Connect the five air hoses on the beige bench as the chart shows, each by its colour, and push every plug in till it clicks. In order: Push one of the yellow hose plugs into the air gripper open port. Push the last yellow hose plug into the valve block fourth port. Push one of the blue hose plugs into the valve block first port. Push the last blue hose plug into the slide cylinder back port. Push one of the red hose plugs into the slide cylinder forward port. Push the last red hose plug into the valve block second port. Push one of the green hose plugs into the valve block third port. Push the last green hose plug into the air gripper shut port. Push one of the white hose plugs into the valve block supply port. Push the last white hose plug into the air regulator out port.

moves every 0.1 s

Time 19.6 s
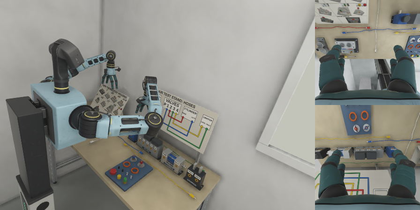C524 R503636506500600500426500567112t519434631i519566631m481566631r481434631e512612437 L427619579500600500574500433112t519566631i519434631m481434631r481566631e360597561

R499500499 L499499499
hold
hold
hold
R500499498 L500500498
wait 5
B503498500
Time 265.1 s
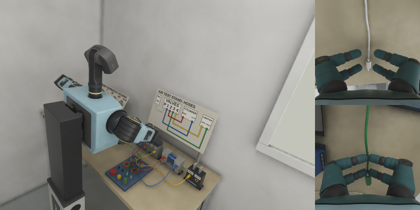C524 R468709523510599494452500412000t519493610i519509610m481509610r481492610e512647469 L418714536500600500564500423023t519519609i519481609m481481609r481519609e355618548

R509450495503503506500
R511442493504504507500e527489491
R513439490504505508500
R515438487504506507500m500495497r500505497e530483489
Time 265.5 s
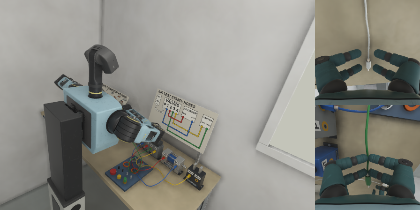C524 R471692521503600499449500414000t519493610i519509610m481509610r481492610e520644466 L418714536500600500564500423023t519519609i519481609m481481609r481519609e355617548

R518439485504508507500t500504497i500494496e535470491
R520441481503509506500m500494496r500506496e538462491
R522443478503510505500e540456488
R524444474502510505500
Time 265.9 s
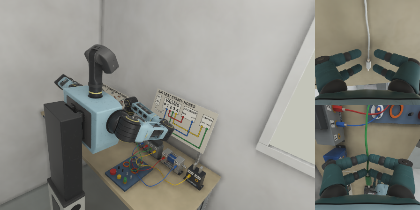C524 R477674516497600504441501420000t519493610i519509610m481508610r481492610e532634463 L418714536500600500564500423023t519519609i519481609m481481609r481519609e355617548

R527445471502510505500e536462477
R530448469502510504500e535465471
R532451467502511504500
R535455466502512504500
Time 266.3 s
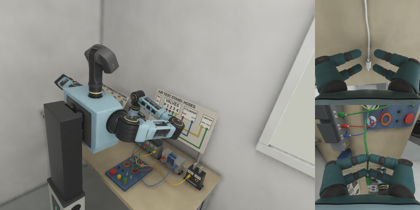C524 R485658507493599508432501427000t519493610i519509610m481508610r481492610e543624454 L418714536500600500564500423023t519519609i519481609m481481609r481519609e355617548

R537458464502513504500
R540462463502515503500e528478450
R542465462501518502500e526473445
R544470461501519502500 Le500503500
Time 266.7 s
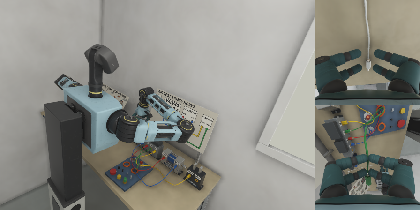C524 R497647496491599512421501439000t519493610i519509610m481508610r481492610e551617439 L418714536500600500564500423023t519519609i519481609m481481609r481519609e355617548

R545473460500520501500e518482438
R546476460500520501500
R547478460500520501500
R549482460500521501500
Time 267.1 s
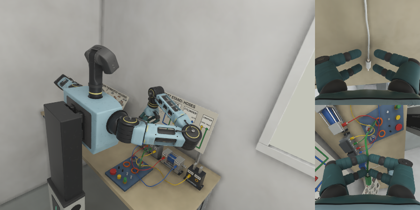C524 R511639484493599515410500456000t519493610i519509610m481508610r481492610e555613419 L418714536500600500564500423023t519519609i519481609m481481609r481519609e355617547

R550487460500521501500
R551493460499523500500
R552498460498524500500
R552504461497525499500
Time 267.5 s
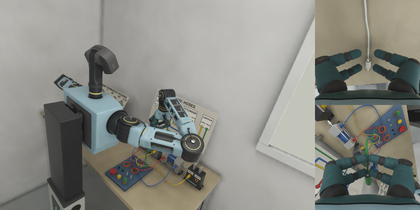C524 R526637472496599517402499479000t519493610i519509610m481508610r481492610e553611398 L418714535500600500564500423023t519519609i519481609m481481609r481519609e355617548

R553509461497525499500
R553514463496525499500
R551517464496525499500
R544516470497522499500
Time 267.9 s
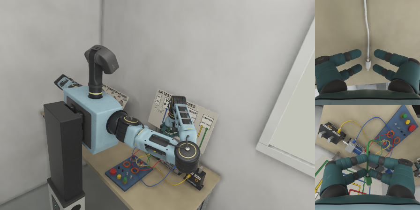C524 R542641460499599514400499505000t519493610i519509610m481508610r481492610e546610381 L418714535500600500564500423023t519519609i519481609m481481609r481519609e355617548

R535515476497517499500
R523510485498511499500
hold
hold
